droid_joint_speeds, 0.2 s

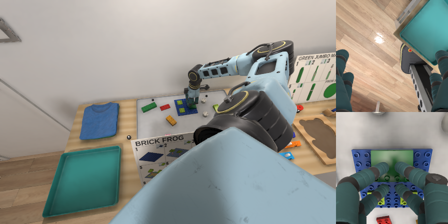R joints 30 88 -67 89 88 -53 -141, 342 -535 46, 0 -1 -100, -79 61 0, 7, tips 18 -12 132, 19 12 132, -19 12 133, -19 -12 132. L joints 78 64 -54 100 -91 115 -56, 456 340 370, 0 0 -100, 0 -100 0, 112, tips 19 66 131, 19 -66 131, -19 -66 131, -19 66 131. Torso joints 727. Base. Head -48 55. Camera 102 -55 676, 38 -43 -82, -74 -67 0

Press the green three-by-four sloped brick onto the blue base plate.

[-0.01, -0.04, -0.01, -0.04, -0.01, 0.02, 0.00, 0.95, 0.001, 0.007, -0.001, 0.000, -0.006, -0.002, 0.000, -0.003, -0.007, 0.000, 0.000, -0.005, 0.00, -0.01, 0.00, 0.00, 0.00, 0.00, 0.00, 0.00, 0.000, 0.000, 0.000, 0.000, 0.000, 0.000, 0.000, 0.000, 0.000, 0.000, 0.000, 0.000, 0.001, 0.000, 0.000, 0.00, 0.00, 0.00]
